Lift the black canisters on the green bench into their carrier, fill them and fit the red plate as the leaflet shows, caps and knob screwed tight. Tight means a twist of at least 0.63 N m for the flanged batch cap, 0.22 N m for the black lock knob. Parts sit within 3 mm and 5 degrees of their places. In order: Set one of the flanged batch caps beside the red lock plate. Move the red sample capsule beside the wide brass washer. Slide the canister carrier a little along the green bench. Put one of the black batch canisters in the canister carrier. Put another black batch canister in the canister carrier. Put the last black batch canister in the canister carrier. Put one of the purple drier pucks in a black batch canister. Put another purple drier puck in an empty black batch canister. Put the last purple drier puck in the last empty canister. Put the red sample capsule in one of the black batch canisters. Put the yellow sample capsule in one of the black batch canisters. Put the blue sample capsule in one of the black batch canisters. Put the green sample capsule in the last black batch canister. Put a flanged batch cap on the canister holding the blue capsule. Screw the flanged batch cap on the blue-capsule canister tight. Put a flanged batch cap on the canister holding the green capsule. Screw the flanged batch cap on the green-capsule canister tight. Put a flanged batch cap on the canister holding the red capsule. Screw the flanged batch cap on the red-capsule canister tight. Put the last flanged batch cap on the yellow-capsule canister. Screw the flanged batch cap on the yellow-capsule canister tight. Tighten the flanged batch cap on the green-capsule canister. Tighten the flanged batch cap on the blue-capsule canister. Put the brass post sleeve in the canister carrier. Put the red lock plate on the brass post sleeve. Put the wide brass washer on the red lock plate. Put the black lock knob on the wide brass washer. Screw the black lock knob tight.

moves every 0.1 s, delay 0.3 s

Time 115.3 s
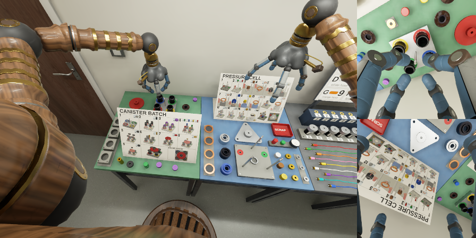C555 R605620385500600500405500531195t500390679i609500679m500609679r391500679e641590295 L469657410501600502403501474040t500530679i530500679m500470678r470500679e383555355

L511476452500495499500e495484493
L512480451499495500500e498486496
L513484450499494500500e500488498
L514489449500494499500e503493500
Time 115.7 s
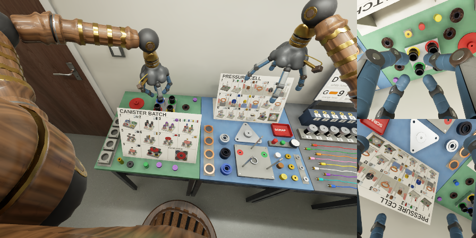C555 R605620385500600500405500531195t500390679i609500679m500609679r391500679e641590295 L473645390502600504406503467042t500531679i531500679m500469679r469500679e379545350

L515496448500495499500e505497503
L515502448499495499500e510501507
L515508449499494499500e512505510
L515515450500494499500
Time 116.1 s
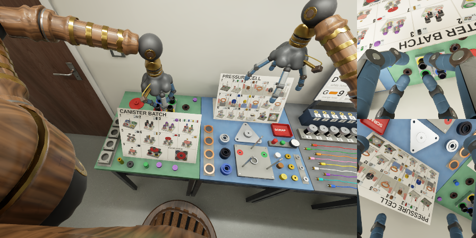C555 R605620385500600500405500531195t500390679i609500679m500609679r391500679e641590295 L479640368502600505409504459042t500531679i531500679m500469679r469500679e379540349

L514522454500495500500
L513527456500495500500
L512532460500495499500
L511536464500495499500e526537518
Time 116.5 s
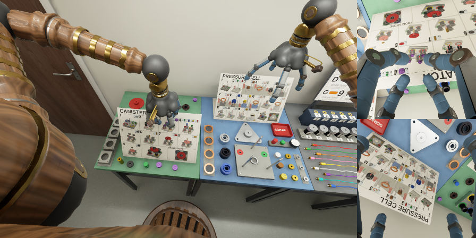C555 R605620385500600500405500531195t500390679i609500679m500609679r391500679e641590296 L486647347502600506413505451042t500531679i531500679m500469679r469500679e386544355

L509540467500495500500e527540517
Re498500502 L508542471501495500500e525546513
L507545475501496499500e521549507
L506547478501496499500e517549503
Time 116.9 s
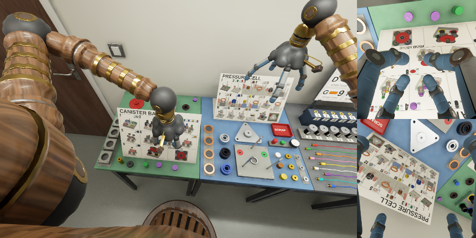C555 R605620385500600500405500531195t500390679i609500679m500609679r391500679e641590296 L490663331502600507418506444042t500531679i531500679m500469679r469500679e397560363

L505548481500497500500e514547500
L503547484500497500500e512543496
L502542487501497499500e508535495
L501533491e505527494
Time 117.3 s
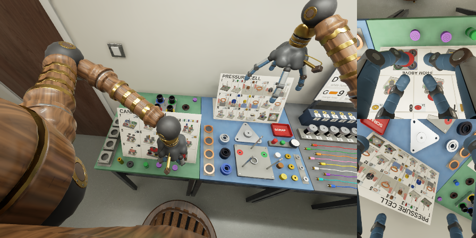C555 R605620385500600500405500531195t500390679i609500679m500609679r391500679e641590296 L493685321502600508421507439042t500531679i531500679m500469679r469500679e406583365

L501518495
L500505498500500500500
hold
hold
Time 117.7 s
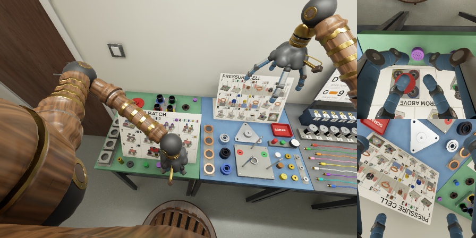C555 R605620385500600500405500531195t500390679i609500679m500609679r391500679e641590296 L494699318503600508423508437042t500531679i531500679m500469679r469500679e409595363

hold
hold
L499499499
L499500499
L499500499
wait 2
L500512499
L500525499
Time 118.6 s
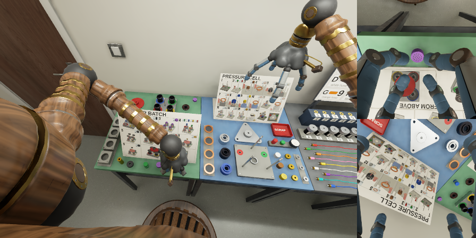C555 R605620385500600500405500531195t500390679i609500679m500609679r391500679e641590296 L494699318503600508423507437042t500531679i531500679m500469679r469500679e408595363

L499527499
L500522499e501510497
L499513499e501504499
hold
